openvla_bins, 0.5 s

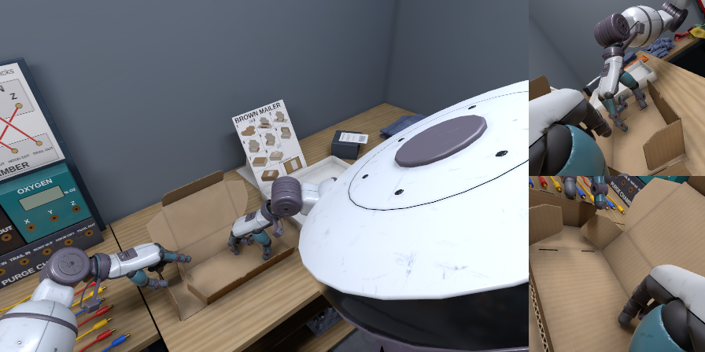R -41 236 1040, 8 81 58, -96 -9 26, 47, tips 21 13 152, 21 107 154, 9 54 93. L -261 271 903, 34 61 71, -69 68 -25, 28, tips 26 -43 152, 21 -129 153, 9 -54 93. Base. Camera 808, -9 -81 -57

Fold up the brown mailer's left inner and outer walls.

124 113 122 128 127 128 72 128 127 128 128 127 128 128 128 128 124 106 115 128 128 128 186 128 129 126 128 147 130 128 128 128 128 128 128
